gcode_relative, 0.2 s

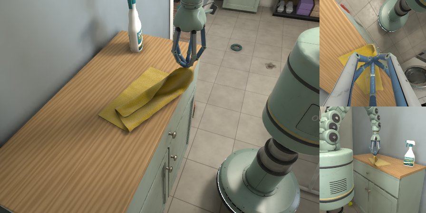R 101 -457 1031, 0 0 -100, 100 0 0, 5, tips 0 -6 192, 5 -2 190, 6 8 189, -5 7 191, -4 -1 192. Camera 703 -298 1484, -62 -27 -74, -38 93 -3

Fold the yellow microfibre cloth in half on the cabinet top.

G91 G1 X0.0 Y0.0 Z0.0 A0.0 B0.0 C0.0 S7.0
